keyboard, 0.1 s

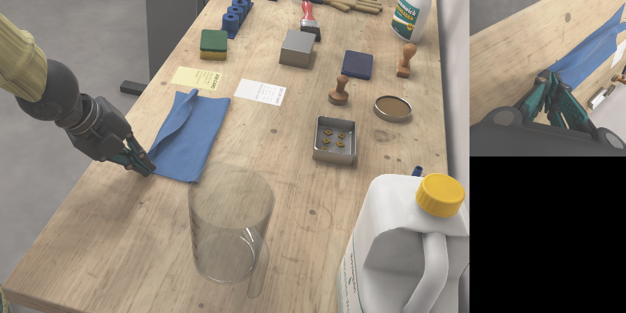R -124 617 653, 48 83 29, 70 -56 43, 2. Camera 646, 5 67 74, 100 -7 0

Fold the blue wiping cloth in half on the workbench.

> f1 s1
